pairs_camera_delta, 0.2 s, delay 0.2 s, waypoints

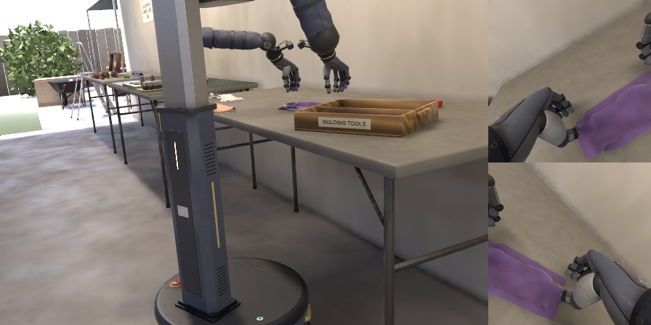R 339 -281 1799, 2 96 28, 72 -21 66, 29, tips 14 25 124, 21 69 126, 4 69 125, -12 69 122, -27 71 109. L 197 -308 1946, 11 98 18, -72 21 -66, 29, tips 15 -25 124, 21 -69 125, 4 -68 125, -12 -69 122, -27 -71 109. Base. Camera 1086, -8 -97 -25

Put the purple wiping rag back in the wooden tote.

R: position x=+1 y=+29 z=+9 rotation rx=-1.3 ry=-0.3 rz=+1.5 grip=-1 thumb thumb_x=+0 thumb_y=+0 thumb_z=+0 index index_x=+0 index_y=-1 index_z=+0 middle middle_x=+0 middle_y=+0 middle_z=+0 ring ring_x=+0 ring_y=+0 ring_z=+0 little little_x=+0 little_y=+0 little_z=+0 | L: position x=+2 y=+30 z=+4 rotation rx=-1.8 ry=-0.2 rz=+1.5 grip=-1 thumb thumb_x=-1 thumb_y=-1 thumb_z=+0 index index_x=+0 index_y=+0 index_z=+0 middle middle_x=+0 middle_y=+0 middle_z=+0 ring ring_x=+0 ring_y=+2 ring_z=+0 little little_x=+0 little_y=+0 little_z=+0 | base forward=+0 left=+0 turn_left=+0.0
